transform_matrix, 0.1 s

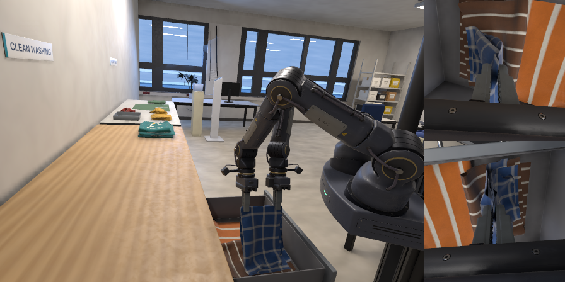R 332 36 831, -12 27 -96, -47 83 29, 4. L 448 99 830, -14 25 -96, 47 -84 -29, 9. Base. Camera 366 911 1318, 27 -92 -28, -95 -30 7
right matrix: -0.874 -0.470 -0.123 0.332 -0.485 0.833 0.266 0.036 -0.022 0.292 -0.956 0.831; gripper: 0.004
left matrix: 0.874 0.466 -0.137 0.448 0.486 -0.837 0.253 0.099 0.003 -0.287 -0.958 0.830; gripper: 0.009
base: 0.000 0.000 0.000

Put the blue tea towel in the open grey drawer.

right matrix: -0.874 -0.470 -0.124 0.333 -0.485 0.833 0.267 0.035 -0.022 0.293 -0.956 0.829; gripper: 0.000
left matrix: 0.874 0.467 -0.137 0.449 0.486 -0.836 0.253 0.098 0.004 -0.288 -0.958 0.828; gripper: 0.006
